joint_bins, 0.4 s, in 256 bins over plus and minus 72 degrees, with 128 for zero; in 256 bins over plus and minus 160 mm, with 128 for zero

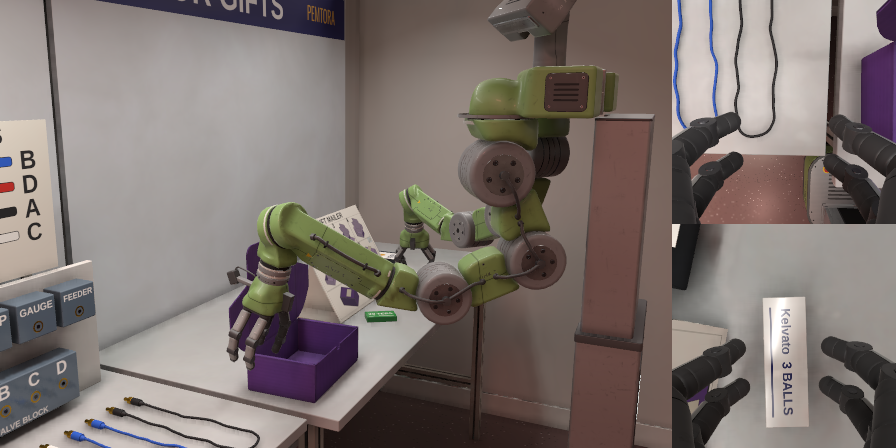R joints 39 23 32 47 134 106 -86, 509 -619 78, 7 -33 -94, -98 -21 0, 59, tips 18 -38 147, 18 38 146, -18 38 147, -18 -38 146. L joints 28 -25 80 65 136 136 -166, 475 370 162, 26 1 -97, 0 -100 -1, 70, tips 19 43 147, 18 -42 147, -18 -43 147, -18 43 147. Torso joints 715. Base. Camera -176 1343 635, 44 -88 -20, -90 -44 0

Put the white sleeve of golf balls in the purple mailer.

128 129 120 126 134 115 136 121 128 128 128 128 128 128 128 128 128 128 128 128 128 128 128 128 128 128 128 141 128 128 128 128 128 128 128 128 128 128 128 128 128 128 128 128
